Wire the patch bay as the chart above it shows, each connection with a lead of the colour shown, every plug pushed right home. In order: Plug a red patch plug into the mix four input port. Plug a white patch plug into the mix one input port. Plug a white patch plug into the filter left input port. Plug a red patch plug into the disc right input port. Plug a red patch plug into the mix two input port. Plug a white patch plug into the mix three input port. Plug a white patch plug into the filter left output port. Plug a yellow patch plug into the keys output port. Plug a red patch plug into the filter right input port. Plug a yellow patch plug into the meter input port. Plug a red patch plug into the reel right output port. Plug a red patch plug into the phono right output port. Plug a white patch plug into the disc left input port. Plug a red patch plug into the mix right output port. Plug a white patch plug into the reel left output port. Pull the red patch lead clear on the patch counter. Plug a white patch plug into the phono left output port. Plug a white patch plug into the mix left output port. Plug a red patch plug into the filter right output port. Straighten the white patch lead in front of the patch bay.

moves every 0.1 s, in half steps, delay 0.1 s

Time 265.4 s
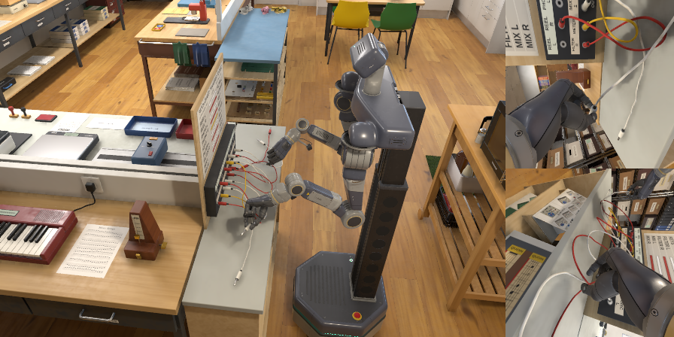C537 R520790646432571519473500404009t515530625i515564626m506543574r490540566l479539560e623773629 L494767519459570442581500442001t514465624i516442625m507455562r490457556l478458550e597776538

R502502502 L489436542502536500500
Rt500504500i501497500 L489442544502538500500
Rt500506500i501494500 L489452544502538502500
R502500502t500506500 L489460542500538502500
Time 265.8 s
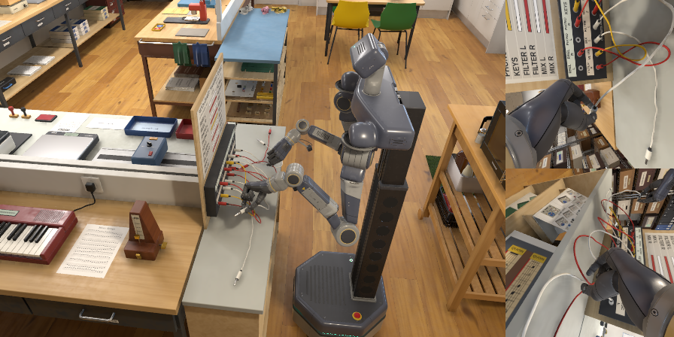C537 R520790646432571520472500404007t515531625i516563626m506543574r490541566l479539560e624773629 L491754528445571456562500422001t514464624i516442625m507455562r490457556l478458550e585771510

Rt500506500i500494500 L489470542500536500500
Rt500505500i501494500 L487480544500536500500
Rt500505500i501494500 L487488544500538500500t502485495i502515494
Rt500505499i501494499 L489492542502536500500t502484494i503516493
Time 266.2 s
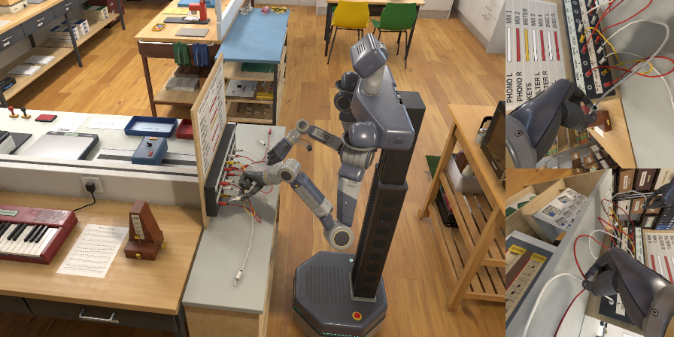C537 R520790646432571520472500404000t515538625i516555626m506543574r490541566l479539560e624773629 L488749538435571473538499407001t514464624i516442625m507455562r490457556l478458550e576764500

Rt500507499i501493498 L491494543502536502500t502483494i503517493
Rt500508499i501493498 L491496541500538502500t502485494i503515494
Rt500506498i501495498 L489502540500538500500t502488496i502512496
Rt501512495i502486495m500500498r500500498l500500498 L487508538500536500500t502486495i502514495
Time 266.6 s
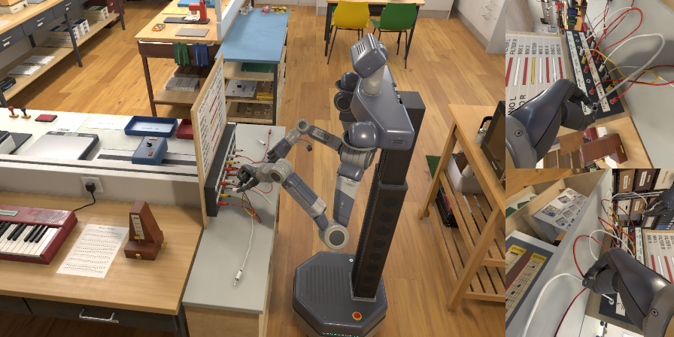C537 R520790646432571520472500404000t515540626i517555627m506543574r490541566l479539560e624773629 L485748548430571492510500401001t513465624i517442625m507455562r490457556l478458550e570760496

Rt501519492i503479492m500500497r500500497l501500497 L486524530500532500500i501513495
Rt502522492i504477491m500500497 L488540520500526500500i502514495
Rm500500497r500500497l501501497 L489542511502518502500e507506505
Rm500500497r500500497 L491534505502510502500t502492498i501508498
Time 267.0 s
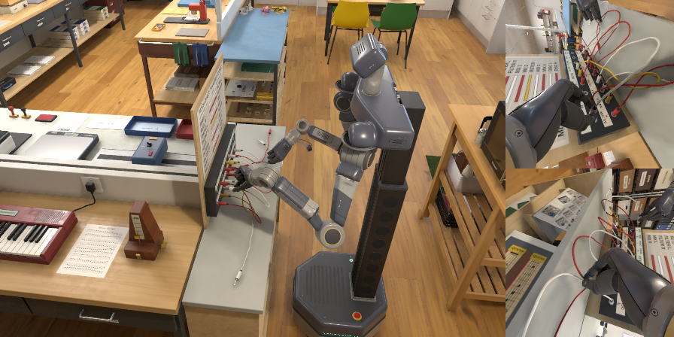C537 R520790646432571520472500404000t515539625i516553626m506544571r490540563l479539557e624773629 L482755555430571508488500401001t513464624i516442625m507455562r490457556l478458550e567759496

Rt502522491i504478491m500500497l500500498 L492520501t502493498i500507498
Rm500500497r500500497l500500498 L494508503
Rm500500497l500500498 L496500502
Rt502523491m500500497r499501497l500501498 L498498500
